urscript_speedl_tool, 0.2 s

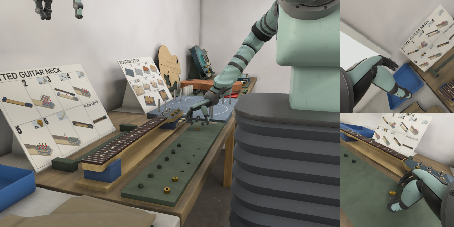R 103 310 1069, -7 86 -50, -99 0 14, 20, tips 13 17 91, 14 61 91, 5 37 62. L -227 -61 632, 0 100 0, 94 0 -34, 70, tips 12 2 105, 18 -80 105, 3 -81 105. Base. Camera 329, 0 24 97, 100 0 0

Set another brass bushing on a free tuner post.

speedl(in_tool([-0.009, 0.000, 0.012, 0.00, 0.00, 0.00]), a=5) # right
rq_move(200) # right
set_thumb([0.000, -0.005, 0.005]) # right
set_index([0.001, -0.001, 0.005]) # right
set_middle([0.005, 0.000, 0.015]) # right
speedl(in_tool([0.000, 0.000, 0.000, 0.00, 0.00, 0.00]), a=5) # left
rq_move(34) # left
set_thumb([0.000, 0.000, 0.000]) # left
set_index([0.000, 0.000, 0.000]) # left
set_middle([0.000, 0.000, 0.000]) # left
set_base([0.000, 0.000, 0.00])
